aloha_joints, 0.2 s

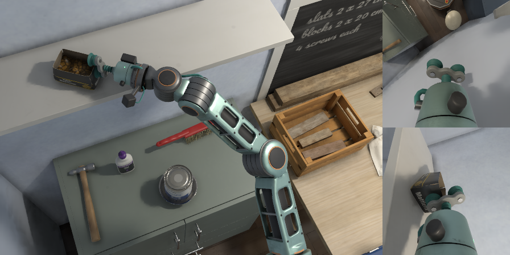R joints 132 49 82 52 32 -8 7, 741 -485 722, 99 13 4, -4 0 100, 40. L joints 157 -4 2 63 35 -95 -32, 555 247 571, 0 0 -100, 0 100 0, 40. Torso joints 740. Camera 315 -31 1530, 15 -43 -89, -92 -39 3
[2.745, -0.066, 0.033, 1.104, 0.615, -1.654, -0.558, 1.00, 2.301, 0.848, 1.422, 0.911, 0.560, -0.139, 0.119, 1.00, 0.740]

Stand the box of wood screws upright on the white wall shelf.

[2.743, -0.066, 0.032, 1.102, 0.615, -1.655, -0.558, 1.00, 2.285, 0.863, 1.432, 0.934, 0.523, -0.123, 0.118, 1.00, 0.740]
